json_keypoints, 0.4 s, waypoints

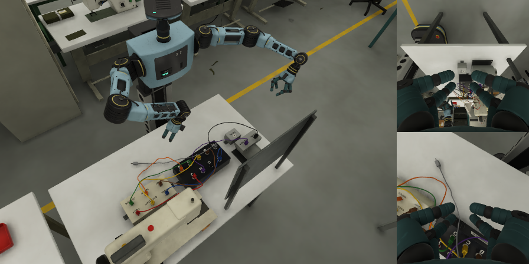R 330 -173 187, -14 -27 -95, -53 83 -16, 20, tips 19 -19 109, 19 18 108, -19 21 131, -19 -21 131. L 480 488 253, 0 -50 -87, 100 -1 1, 24, tips 19 20 109, 19 -20 109, -19 -21 131, -19 21 131. Base. Camera 954 -541 1306, -41 38 -83, 61 79 6
{"right": {"points": [347.0, -140.1, 301.2, 340.8, -189.8, 190.3, 319.6, -156.3, 183.8], "thumb": [18.6, -18.8, 108.8], "index": [18.6, 17.6, 107.7], "middle": [-18.6, 20.7, 130.7], "ring": [-18.6, -21.1, 131.2]}, "left": {"points": [479.4, 547.6, 357.3, 501.4, 487.3, 253.6, 457.6, 487.7, 253.3], "thumb": [18.6, 20.0, 109.2], "index": [18.6, -20.1, 109.3], "middle": [-18.6, -21.3, 130.9], "ring": [-18.6, 21.5, 130.6]}, "base": [0.0, 0.0, 0.000]}

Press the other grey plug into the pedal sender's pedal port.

{"right": {"points": [336.4, -243.5, 240.0, 301.2, -324.9, 156.7, 271.2, -297.7, 152.8], "index": [18.6, 17.5, 108.5], "middle": [-18.6, 21.1, 131.1]}, "left": {"points": [479.4, 547.2, 357.6, 501.2, 487.1, 253.8, 457.8, 487.5, 253.5], "index": [18.6, -19.7, 109.3], "middle": [-18.6, -21.3, 130.2], "ring": [-18.6, 21.7, 130.3]}, "base": [-0.1, 0.0, 0.000]}
